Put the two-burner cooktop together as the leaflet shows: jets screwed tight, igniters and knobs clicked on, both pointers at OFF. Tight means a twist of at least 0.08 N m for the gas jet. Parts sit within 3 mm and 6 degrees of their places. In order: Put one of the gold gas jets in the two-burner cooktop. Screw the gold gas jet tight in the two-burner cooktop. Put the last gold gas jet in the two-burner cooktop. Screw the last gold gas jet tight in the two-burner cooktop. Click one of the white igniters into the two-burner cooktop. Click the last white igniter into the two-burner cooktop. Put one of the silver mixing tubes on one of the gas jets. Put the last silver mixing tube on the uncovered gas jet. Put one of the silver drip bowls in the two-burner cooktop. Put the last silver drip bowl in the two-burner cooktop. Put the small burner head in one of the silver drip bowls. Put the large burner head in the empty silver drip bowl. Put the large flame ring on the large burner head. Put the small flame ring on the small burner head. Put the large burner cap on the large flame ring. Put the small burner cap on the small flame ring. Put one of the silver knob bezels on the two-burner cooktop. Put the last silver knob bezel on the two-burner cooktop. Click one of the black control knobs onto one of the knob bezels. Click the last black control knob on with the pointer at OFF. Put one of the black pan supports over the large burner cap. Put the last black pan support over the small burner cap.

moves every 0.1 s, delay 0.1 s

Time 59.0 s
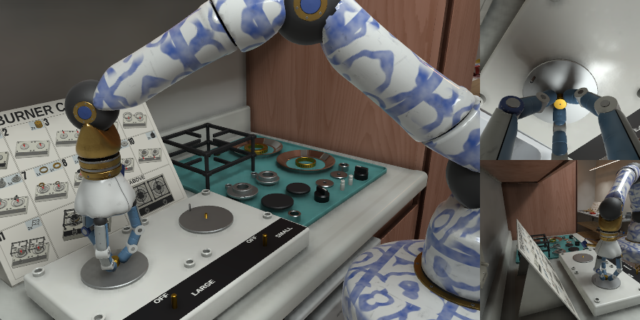C521 R447603402500600499588499453013t500487646i512507646m486507646e521507401

R500502500
hold
R500502500500502500500t500506497i492496496m510496495
R500502500500519500500t500508497i490495495m512495494
R500502500500540500500m512495494
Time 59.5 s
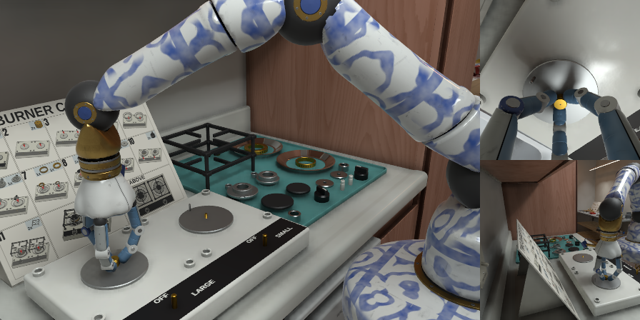C521 R447603402500600499586500448012t500487646i513506646m487507646e521507401

R501502500500550500500t500508496i489495494
R501501500500552500500m511494494
R500501500500552499500
R500501500500552499500
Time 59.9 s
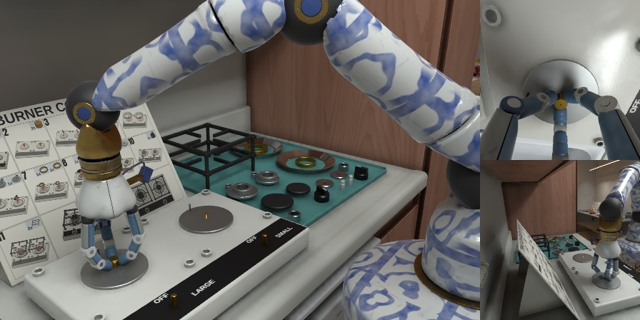C521 R446603402499600499529500404012t500487646i513506646m487508646e520506396

R500501500500552500500i488496494e498501485
R500501499500552500500
R500501499500552500500
R499501500500552500500
